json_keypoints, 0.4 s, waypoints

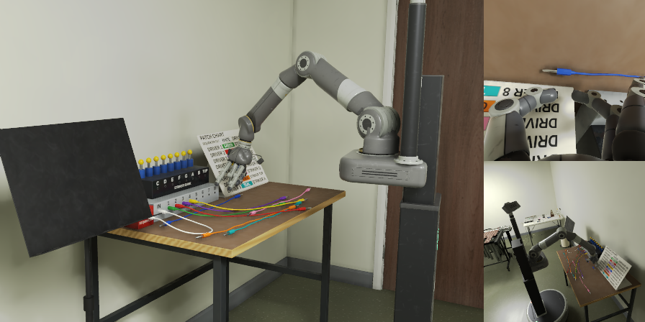R 697 -226 53, 21 10 -97, 2 99 10, 24, tips 0 -25 158, 30 122 159, 0 22 160, -30 124 157. Base. Camera -202 1986 545, 36 -92 -16, -93 -37 1
{"arm": {"points": [672.1, -237.2, 170.2, 696.6, -247.3, 51.1, 697.3, -203.9, 55.6], "thumb": [0.0, -24.6, 158.0], "index": [30.3, 122.1, 159.3], "middle": [0.0, 22.3, 160.2], "ring": [-30.3, 124.5, 156.9]}, "base": [0.0, 0.0, 0.000]}

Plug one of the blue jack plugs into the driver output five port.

{"arm": {"points": [673.3, -236.9, 142.4, 697.7, -246.9, 23.3, 698.4, -203.6, 27.8], "thumb": [0.0, -24.3, 157.6], "index": [30.3, 125.4, 156.1], "middle": [0.0, 22.4, 160.1], "ring": [-30.3, 124.4, 157.3]}}
